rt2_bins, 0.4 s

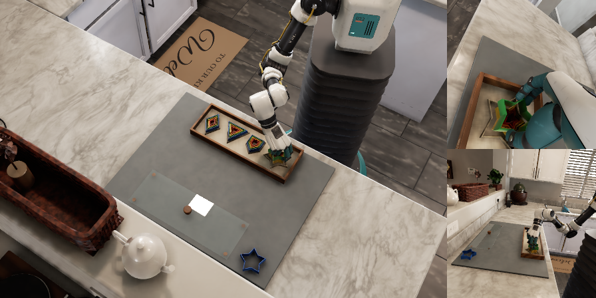R 437 -224 73, 0 0 -100, 65 76 0, 48, tips 15 16 124, 24 78 125, 6 78 125, -10 43 56, -22 42 51. Base. Camera 1430 -257 1642, -52 -9 -85, -18 98 1

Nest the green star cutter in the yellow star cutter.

0 128 128 124 127 127 126 169 128 128 128 128 128 128 128 128 128 128 128 128 128 128 128 128 128 128
